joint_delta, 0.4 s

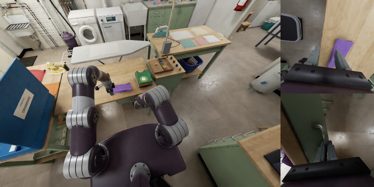R joints -13 62 77 28 -163 29 84, 521 -120 712, 67 0 -74, -74 0 -67, 10. L joints -12 62 -12 93 -4 29 -75, 559 87 931, 14 0 -99, 99 -1 14, 50. Torso joints 778. Base. Camera 12 -21 1642, 53 -16 -83, -29 -96 0

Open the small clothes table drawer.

R496489517508499512506495 L500501500499500500500500 B500500500
